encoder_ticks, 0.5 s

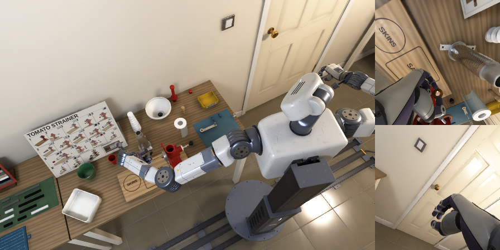R joints 80 101 -96 126 47 -21 40, 476 -397 1124, 37 8 -93, 91 19 38, 8, tips 15 35 125, 23 59 125, 6 59 125, -10 40 66, -22 39 60. L joints -27 64 19 53 111 -82 66, 311 629 930, 47 -83 -30, 15 -26 95, 12, tips 18 -27 106, 18 -63 108, 6 -45 64, -10 -42 57, -22 -42 52. Torso joints 840. Base. Camera -349 435 2270, 51 -2 -86, -17 -98 -7
2960,3198,951,3477,2588,1812,2502,8,15,35,125,23,59,125,6,59,125,-10,40,66,-22,39,60,1745,2781,2269,2655,3312,1119,2801,12,18,-27,106,18,-63,108,6,-45,64,-10,-42,57,-22,-42,52,840,0,0,2048

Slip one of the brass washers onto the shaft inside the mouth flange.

2960,3198,951,3477,2589,1813,2501,9,16,35,125,24,59,125,6,59,125,-10,40,66,-21,39,60,1701,2703,2378,2585,3396,944,2473,8,17,-29,105,18,-59,106,6,-45,64,-11,-42,57,-21,-42,52,840,0,0,2048
